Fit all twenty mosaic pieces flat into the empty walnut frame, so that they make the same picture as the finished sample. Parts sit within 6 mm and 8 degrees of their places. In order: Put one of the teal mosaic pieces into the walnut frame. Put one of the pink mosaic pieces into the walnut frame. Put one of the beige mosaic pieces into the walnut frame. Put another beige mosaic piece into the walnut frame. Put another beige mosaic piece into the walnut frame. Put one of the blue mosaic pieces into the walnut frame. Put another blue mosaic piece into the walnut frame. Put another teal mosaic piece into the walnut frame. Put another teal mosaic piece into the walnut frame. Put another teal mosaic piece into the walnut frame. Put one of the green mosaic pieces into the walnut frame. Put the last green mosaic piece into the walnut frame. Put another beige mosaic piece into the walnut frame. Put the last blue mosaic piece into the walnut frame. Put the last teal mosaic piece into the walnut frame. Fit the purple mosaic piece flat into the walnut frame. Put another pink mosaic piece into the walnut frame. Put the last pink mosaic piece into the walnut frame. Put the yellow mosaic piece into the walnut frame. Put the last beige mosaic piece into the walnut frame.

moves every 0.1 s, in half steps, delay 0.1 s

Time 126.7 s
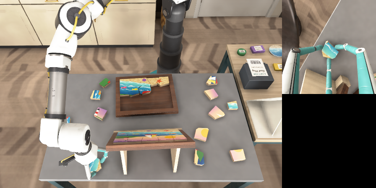C556 R450724315500600500495500600044t500472699i524514699m475515699e447609395

Ri493496498m507496498
Rm507496499
hold
hold
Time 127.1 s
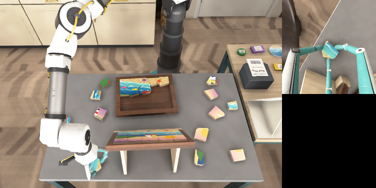C556 R450724315500600500495500600043t500473699i524514699m475514699e447609395

hold
hold
R502492507
hold
hold
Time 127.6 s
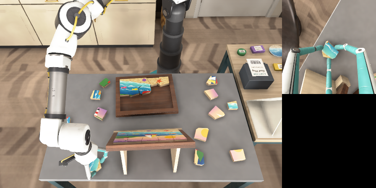C556 R450724315500600500495500600043t500473699i524514699m475514699e447608396

hold
hold
R502486504
R502474507
R499460510
